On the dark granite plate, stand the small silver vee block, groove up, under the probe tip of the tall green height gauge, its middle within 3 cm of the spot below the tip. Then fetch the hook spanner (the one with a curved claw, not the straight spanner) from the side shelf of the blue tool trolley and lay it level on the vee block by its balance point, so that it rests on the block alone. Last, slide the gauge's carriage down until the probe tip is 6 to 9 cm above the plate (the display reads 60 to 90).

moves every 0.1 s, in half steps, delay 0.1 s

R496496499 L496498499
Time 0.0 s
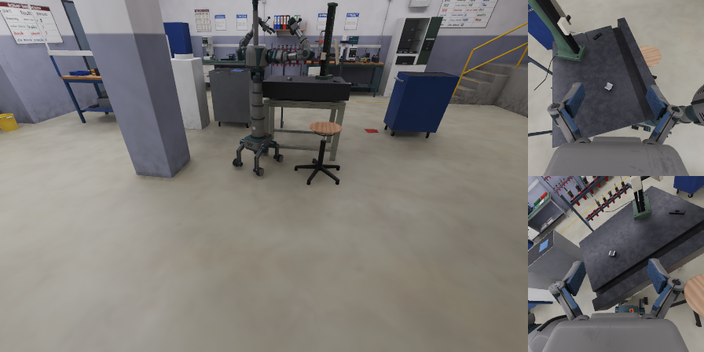C532 R580500901534545582576538448096e595535818 L524493999578556471457512410096e434527999

R498498500
R501500504500500502500
R508502508501502506500
R517506516501502510500
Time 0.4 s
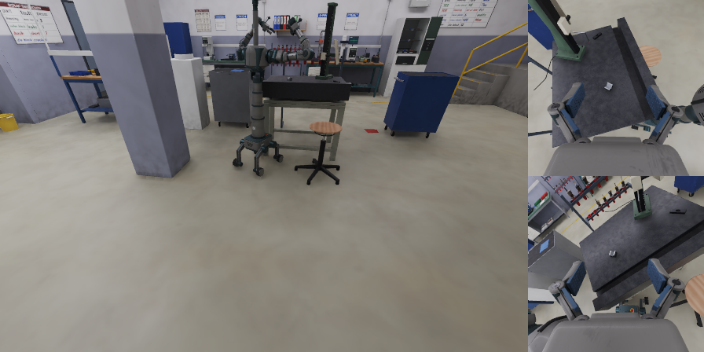C532 R580500902533546582575539448096e596536819 L524493999578556471457512410096e434527999

R525510525501502512500
R531514531500502515500
R535522541499504519500e524522537
R539528550499504521500e534528551
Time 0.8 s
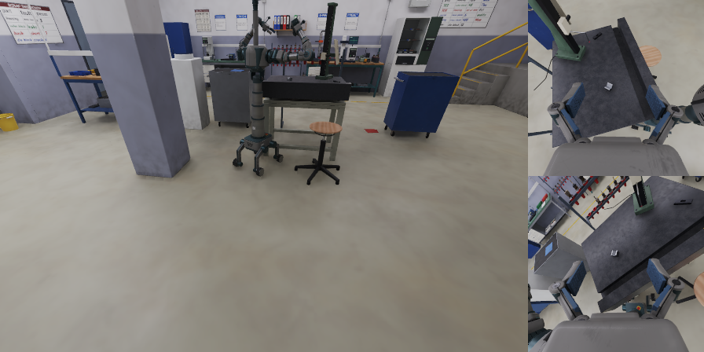C532 R587504908530550582570547446096e599538822 L524493999578556471457512410096e434527999

R540534560498504523500e533528556
R538546571496506524500e533526558
R533554580493506522500e533526566
R526562588491506521500e531526575
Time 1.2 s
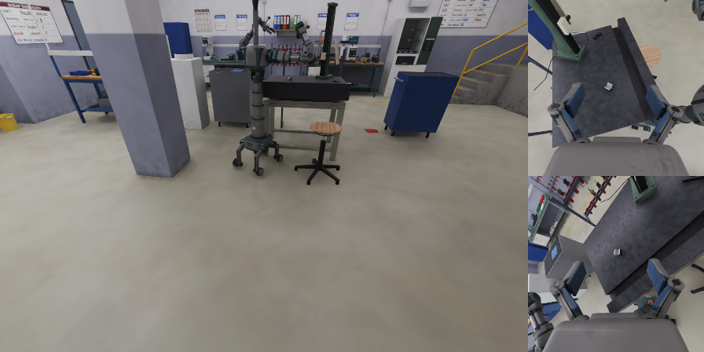C532 R597514923522557579558557442096e606544834 L524493999578556471457512410096e434527999

R518570597488506519500e529526581
R507578603484506517500e526522588
R494586607483506513500e521520590
R482592608482506509500e515516591
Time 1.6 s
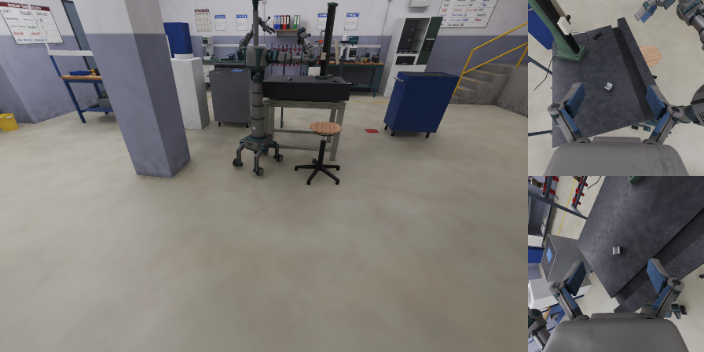C532 R601531945516569571547558433096e612550852 L524493999578556471457512410096e434527999

R471594606480504503500e510514597
R461596600479504497500e505510600
R453598592480504493500e497506602
R447596584481502488500e491502597 L496496499
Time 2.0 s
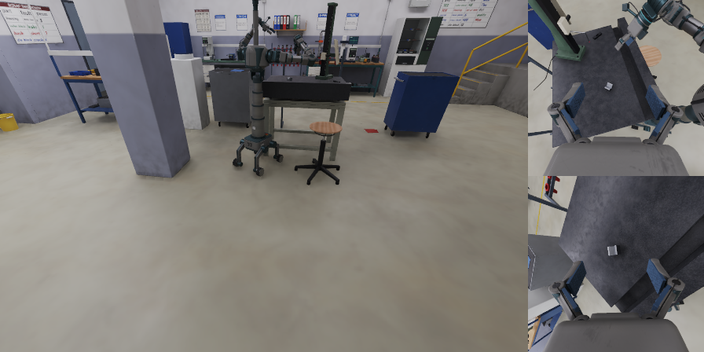C532 R595554969518580558544546423096e614552874 L524493999578556471457512410096e434527999

R444594574482500484500e485498597
R446588563484500479500e483496587
R449584552488498476500e477496582
R455576542489498474500e476492576
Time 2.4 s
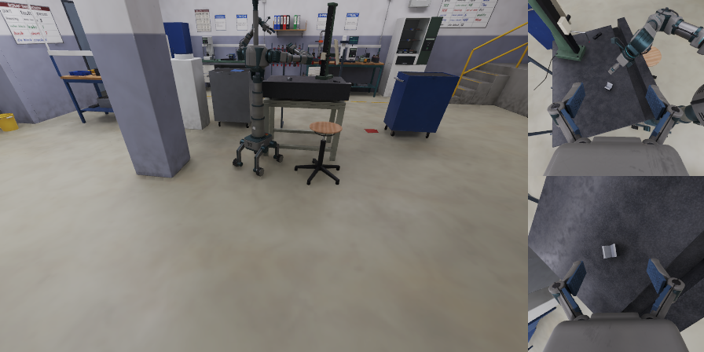C532 R583575985529584546548529417096e611552894 L524493999578556471457512410096e434527999

R459568535491496473500e473490573
R466560527493496473500e473490565
R472550521496496474500e473492556
R477542516499494478500e476490545
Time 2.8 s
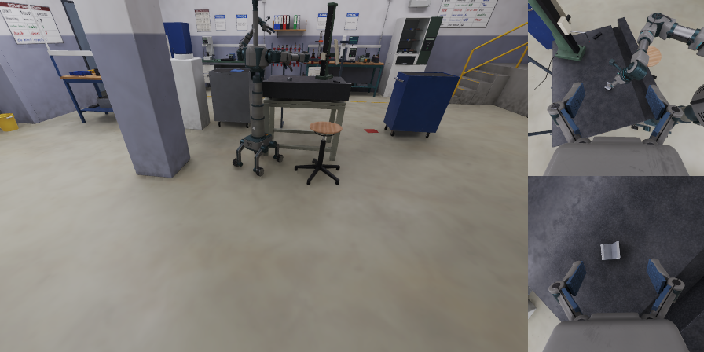C532 R575590993545579541554512417096e605550910 L523493999578556470457512410096e434527999

R483534513499494480500e479490538
R488526509499494482500e480490534
R491520506499496486500e485494524
R494512501499496490500e488498517
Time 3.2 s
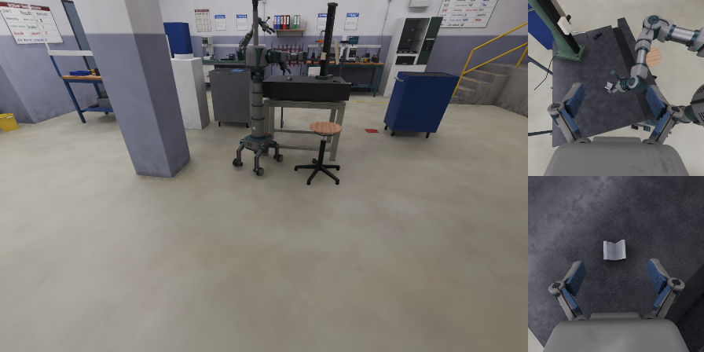C532 R572597996554573542559503419096e600548919 L523493999578556471457512410096e434527999

R496506499500498494500e494496510
hold
hold
hold
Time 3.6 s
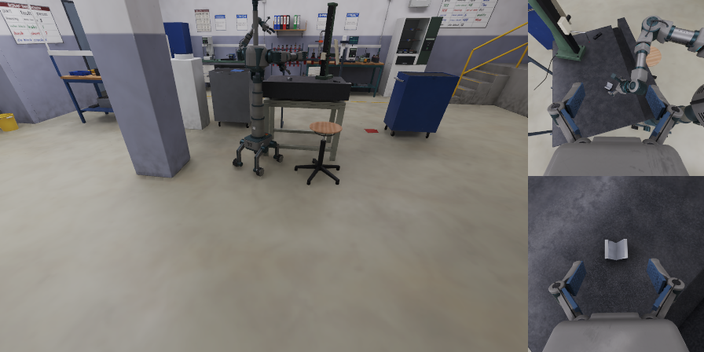C532 R571600997557570543560500420096e599547921 L523493999578556470457512410096e434527999

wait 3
R501496496
hold
R501496496
R499496496
R499496496
hold
R504502499501500498494
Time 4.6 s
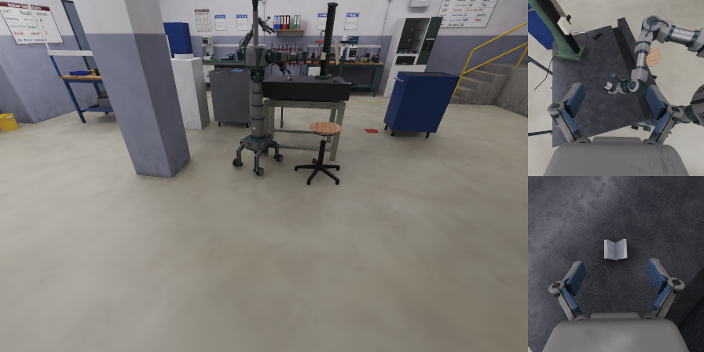C532 R571599996557570543560500420096e599547921 L523493999578556470457512410096e434527999

R512512505505500495500
R519526512506500492483
R527536518508500490500
R527542518508500490493
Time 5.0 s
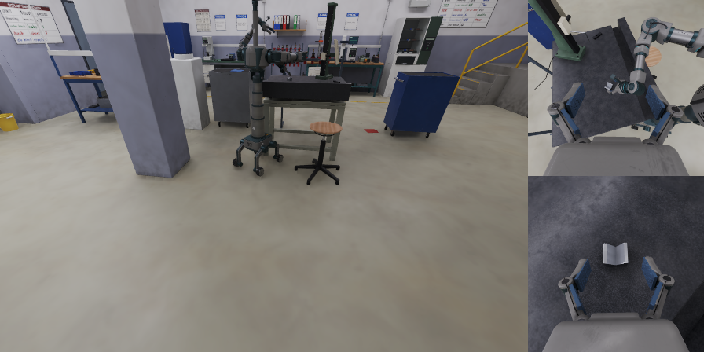C532 R574604999561566545560500420079e599549921 L523493999578556471457512410096e434527999

R522540513507500494500
R514536507503500497500
R509530504
R506518500
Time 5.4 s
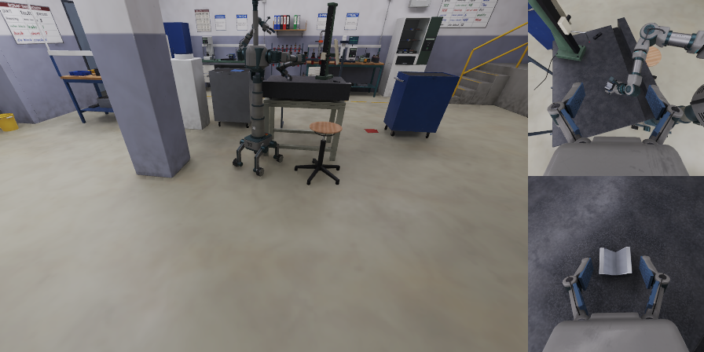C532 R578613999564561547560499420076e597555922 L523493999578556470457512410096e434527999

R501506498
hold
hold
R501496498500500500460
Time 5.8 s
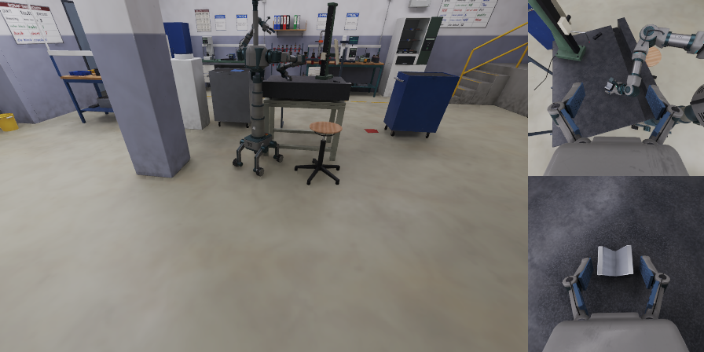C532 R579615999563561547560500420076e597556922 L523493999578556470457512410096e434527999

R501496498500500500460
R501496498500500500460
R499498496500500500460
R501498496502500500490
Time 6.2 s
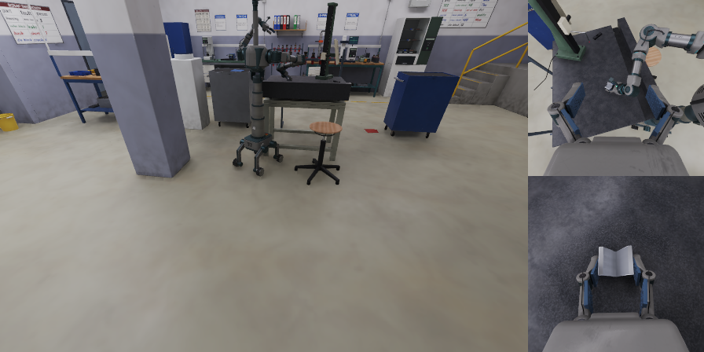C532 R579615999563562547560499420050e597556922 L523493999578556470457512410096e434527999

R501498496502500500490
R501498496500500500490
hold
hold
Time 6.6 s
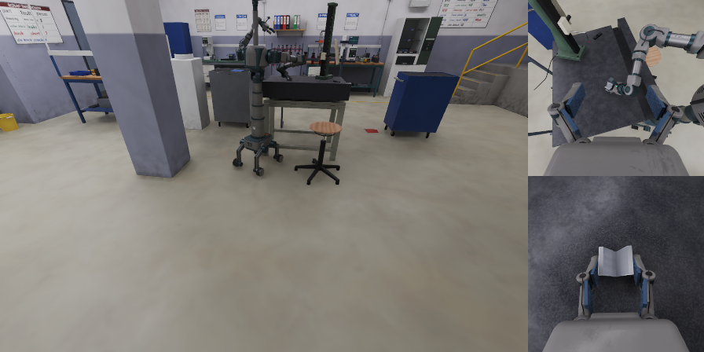C532 R579615999563562547560500420050e597556922 L523493999578555470457512410096e434527999

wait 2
R501482496
R505466497e505478497
R524452498502498500500e513466486
R548452492502496500500
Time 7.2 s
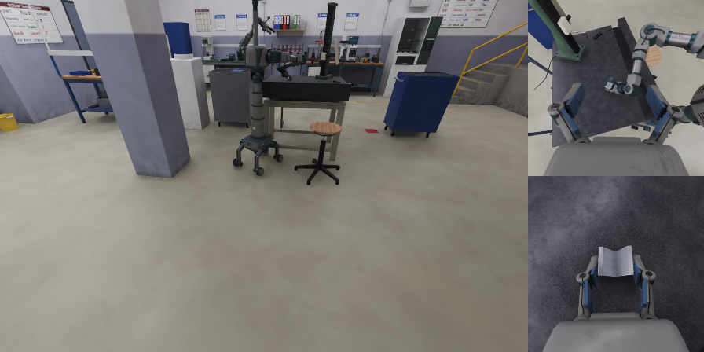C532 R579612999563562547560500420049e598554921 L524493999578556470457512410096e434527999

R573468488502492500500
R592484487502490500500
R600496487502490500500
R602496487502490500500e528488437
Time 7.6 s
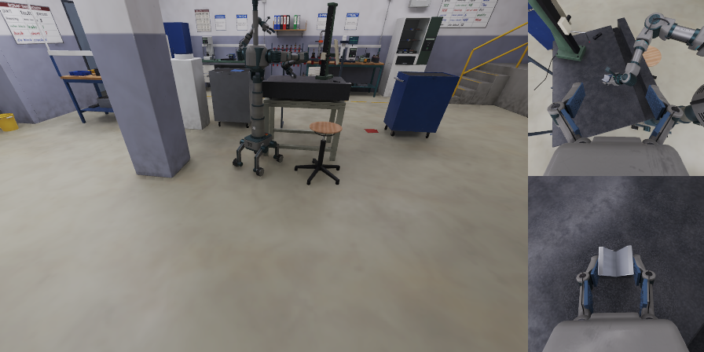C532 R594607999560562550564500423049e605549910 L523493999578555470457512410096e434527999

R600494487502490500500e521488445
R598492488502488500500e518492448
R597496486502488500500e514500455
R600496487502490500500e511500460
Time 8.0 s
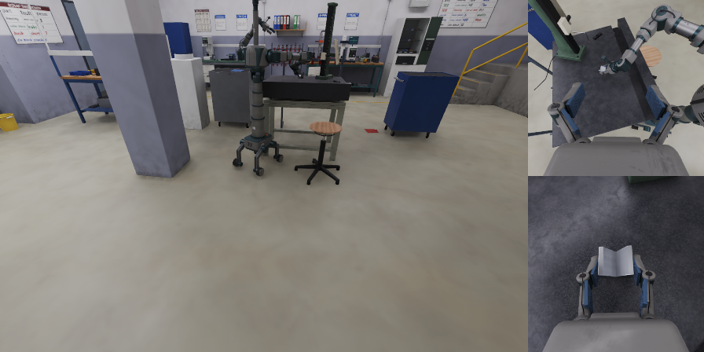C532 R617607999556562555570500429049e611547897 L524493999578556471457512410096e434527999

R600492489501490498500e507494469
R598492488501490498500e505496478
R598492488502490500500e503494487
R595496491502490500500e500498502
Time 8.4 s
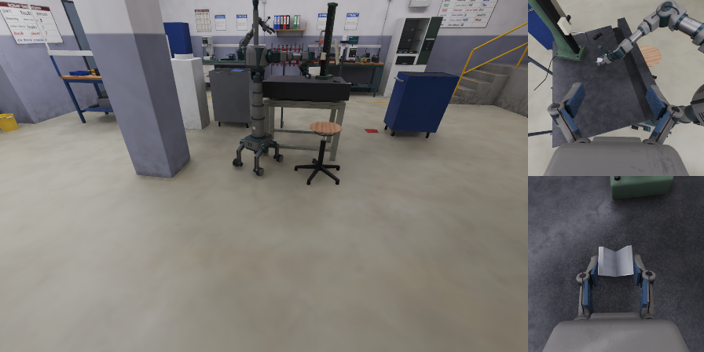C532 R640608997551562560576500435049e613546889 L524493999578556471457512410096e434527999

R581500502501492498500e495502522 Le502500500
R563508513501496498500e491506539
R543512522501498498500
R523514525
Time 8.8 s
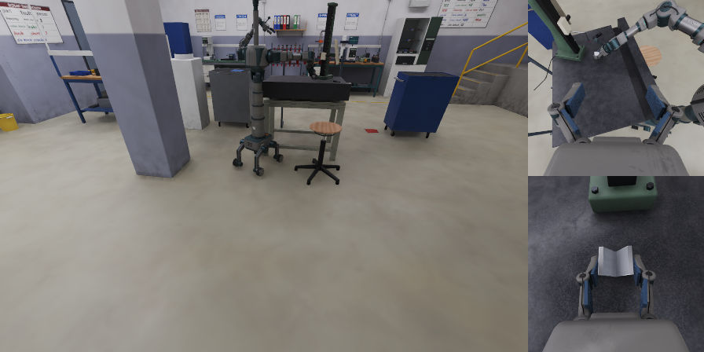C532 R659610998547562563580501439049e612546892 L524493999578556471457512410096e434527999

R506516515
R497512505
R494504500
hold
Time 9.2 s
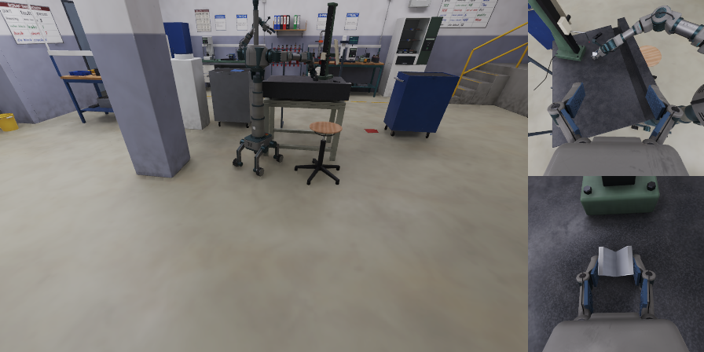C532 R663615999547561563580500440050e610549897 L524493999578556470457512410096e434527999

hold
hold
R496494499500500500500
hold
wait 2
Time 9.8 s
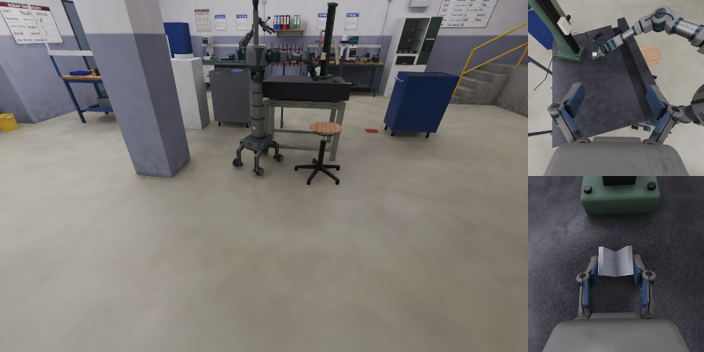C532 R663615999548562563580499440049e610549898 L524493999578556471457512410096e434527999

R495494497500500500500
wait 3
R495492497500500500518
R495496497
hold
hold
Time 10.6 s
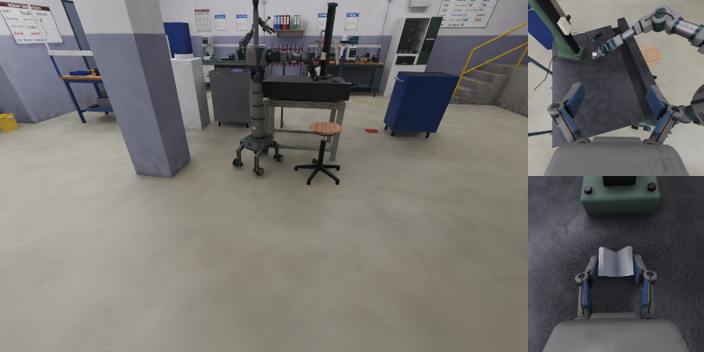C532 R662614999548562563580499440058e610549898 L524493999578556471457512410096e434527999

hold
R492494492502500501500
R481488480
R470480464
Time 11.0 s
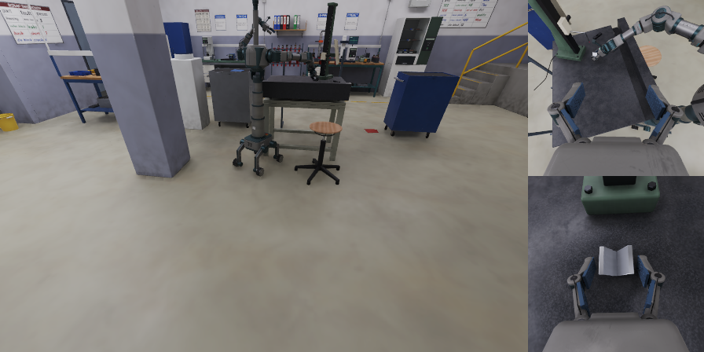C532 R662614999547561563580500440068e611549897 L524493999578556471457512410096e434527999

R459468453
R448460443498498500500e512476433
R438458443e509472436
R431456445497496503500
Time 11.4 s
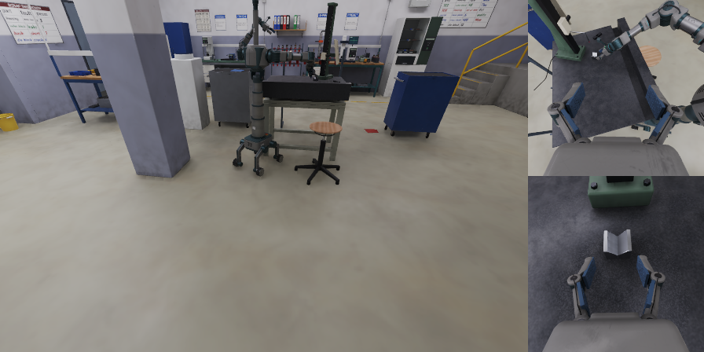C532 R655610993548561563580500440068e614546883 L524493999578556470457512410096e434527999

R423454447495494503500
R416454447493492506500
R416454447493492506500e496476451
R416452447493492504500e494474452
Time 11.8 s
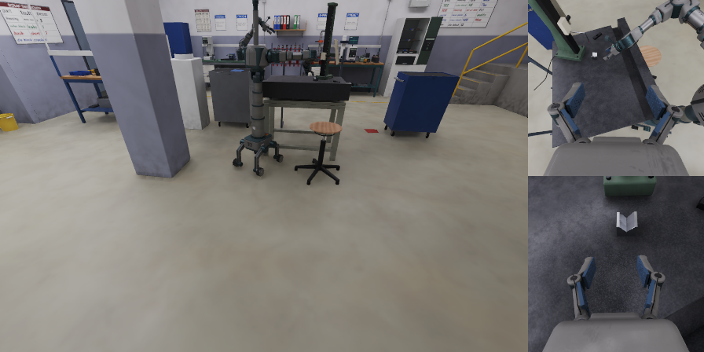C532 R638599980544564563582500443068e614541868 L524493999578556470457512410096e434527999

R415452447493492504500e493480454
R415454447493492504500e492486459
R417454449493492504500e492484459
R417454449493494506500
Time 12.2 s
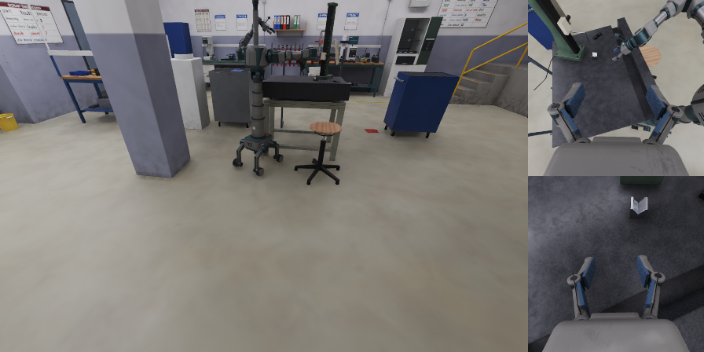C532 R620589968538568563585500448068e613537856 L524493999578556470457512410096e434527999

R416454447491494506500
R419456450493492504500
R424460453493492504500
R439468462
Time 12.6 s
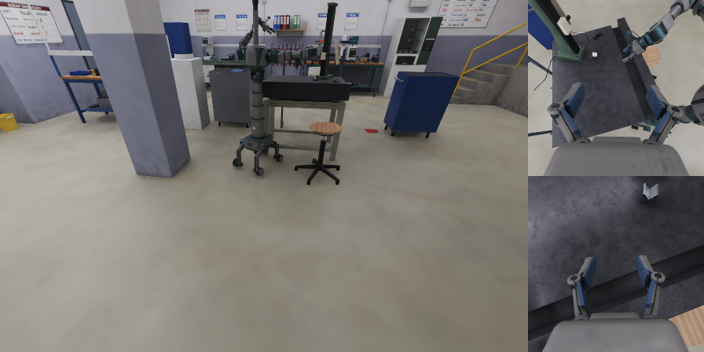C532 R602579956533572562588501452068e610535847 L524493999578556470457512410096e434527999

R456476474494496501500
R473486484
R488492495
hold
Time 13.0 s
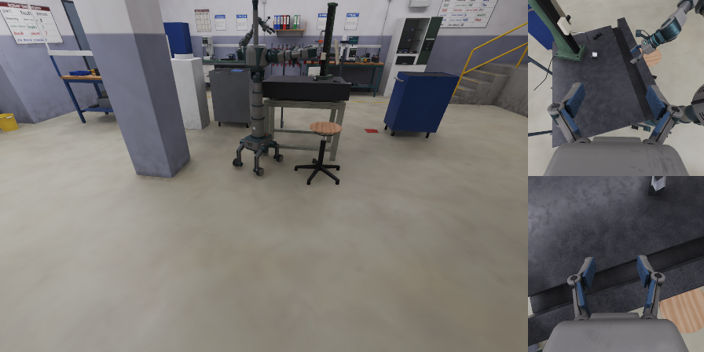C532 R593574950530574560589500455068e610534845 L524493999578556471457512410096e434527999

hold
hold
hold
R496496499
R494496500
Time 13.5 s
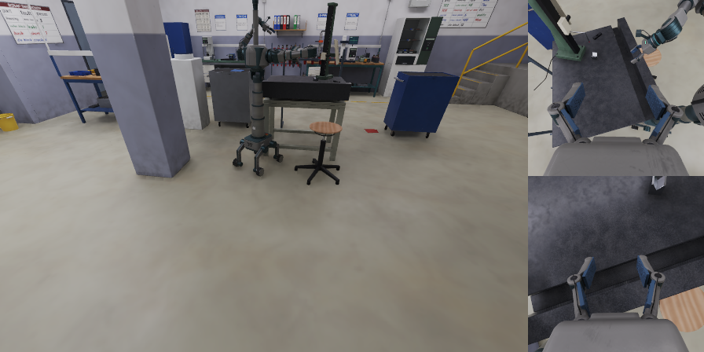C532 R592574950530574560589500455068e610534845 L524493999578556471457512410096e434527999

hold
hold
hold
B499500501
B496501503
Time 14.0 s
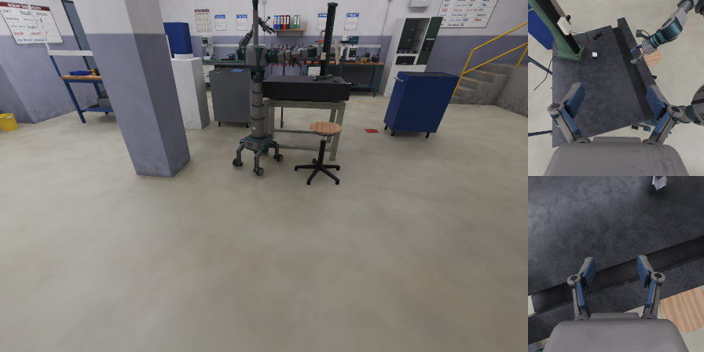C532 R592574950530574560589500455068e610534845 L524493999578556471457512410096e434527999

B492502505
B488503508
R493494498 B483504511
B479505514
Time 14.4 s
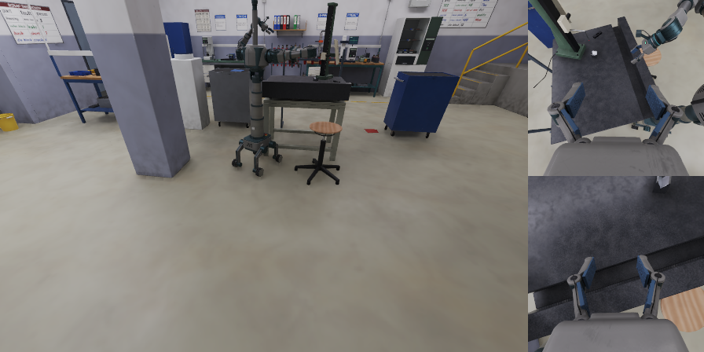C532 R588574950529574560590500457068e608534845 L519493999578556472459512410096e429527999

B476505517
B472506520
B468507522
B464508524
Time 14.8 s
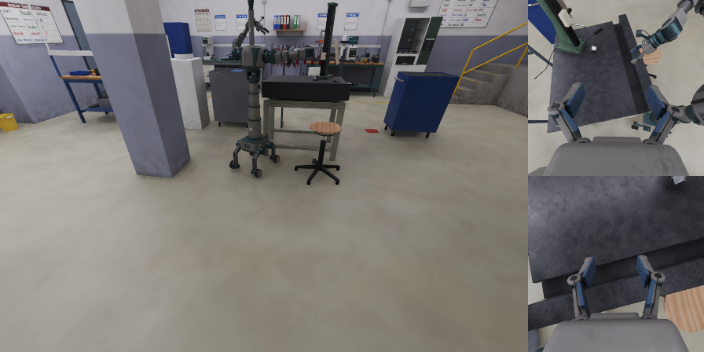C532 R576574948525574562592500462068e603534845 L504493994580556476464512407096e415527999

B461508527
B458509529
B454509531
B451510533
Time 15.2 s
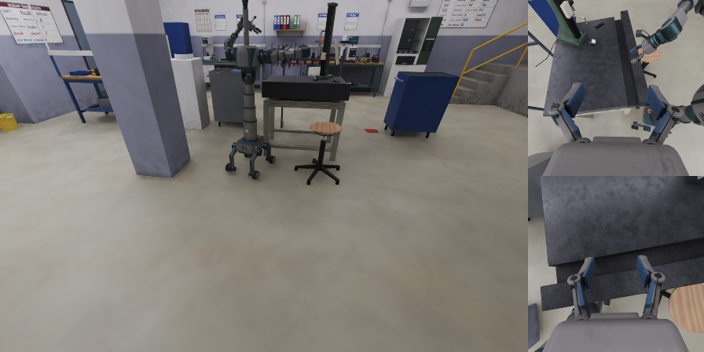C532 R558574944520574564595500470068e594534843 L483493983581556483472512405096e393527996

B448511536
B445511538
B442511539
B441512540
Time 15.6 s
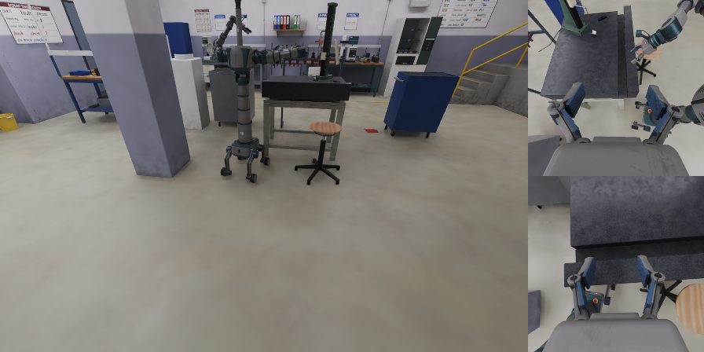C532 R535574936513574566598500480068e582534840 L456493967583556493483512402096e366527970

B438513543
B436512544
B433513545
B432513546
